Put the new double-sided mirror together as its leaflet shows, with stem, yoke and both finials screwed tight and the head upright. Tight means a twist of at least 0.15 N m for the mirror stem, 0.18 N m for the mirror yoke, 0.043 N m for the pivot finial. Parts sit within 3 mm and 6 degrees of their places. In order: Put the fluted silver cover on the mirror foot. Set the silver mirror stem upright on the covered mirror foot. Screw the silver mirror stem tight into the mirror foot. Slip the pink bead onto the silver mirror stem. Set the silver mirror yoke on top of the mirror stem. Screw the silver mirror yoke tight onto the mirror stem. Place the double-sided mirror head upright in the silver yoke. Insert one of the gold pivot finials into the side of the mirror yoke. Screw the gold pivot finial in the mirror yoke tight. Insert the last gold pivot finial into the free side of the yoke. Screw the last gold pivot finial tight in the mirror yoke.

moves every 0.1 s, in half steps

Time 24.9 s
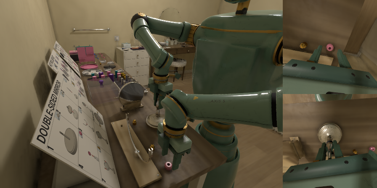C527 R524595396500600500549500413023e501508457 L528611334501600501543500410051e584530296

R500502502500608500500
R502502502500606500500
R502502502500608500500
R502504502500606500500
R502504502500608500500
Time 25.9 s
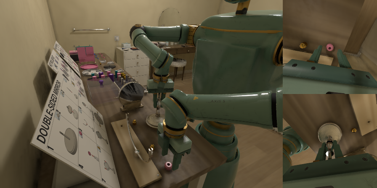C527 R524595396500600500400500498023e499522461 L528611334501600501543500410051e584530296

R504502502500606500500
R504502502500606500500
R504504502500606500500
R504504502500606500500
R504504502500606500500
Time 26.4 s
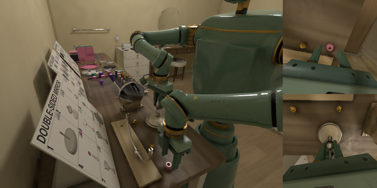C527 R524595396500600500446500584023e499530463 L528611334501600501543500410051e584530296

R504504500500608500500
R504504500500608500500
R504504500500608500500
R504504500500608500500
R504504500500606500500
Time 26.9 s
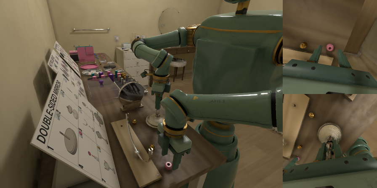C527 R524595396499600500544500590023e500539464 L528611334501600501543500410051e584530296

R504502500500608500500e510546504
R504502500498600500514
R504502500498560500511
R502502500500508498500
R502500500500454498500
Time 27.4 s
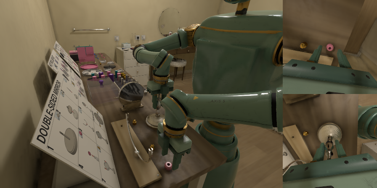C527 R524596396500600500590500544034e502547465 L528611334501600501543500410051e584530296

R500498500500414500500
R500496500500398500500
R500496502500394500500
R500498502500396500500
R500498500500396500500
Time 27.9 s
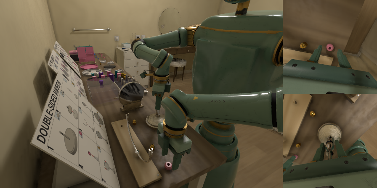C527 R524596396500600500519500598034e500537464 L528611334501600501543500410051e584530296

R502498498498394500500
R502498500498396500500
R500498502500396500500
R500498500500396500500
R500498500500394500500
